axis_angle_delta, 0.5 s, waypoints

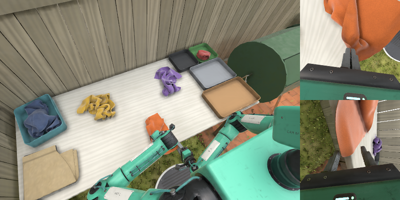R 334 1 6, 90 0 -43, 43 0 90, 56. L 394 145 121, 35 13 -93, -87 -31 -38, 2. Base. Camera 144 320 1067, 47 -25 -85, -44 -90 2

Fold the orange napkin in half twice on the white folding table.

right position: -0.5 -0.1 2.0; gripper: 5.3
left position: 0.0 0.0 0.0; rotation: -0.66 0.70 0.28 0.1; gripper: 0.1
base: 0.0 0.0 0.0
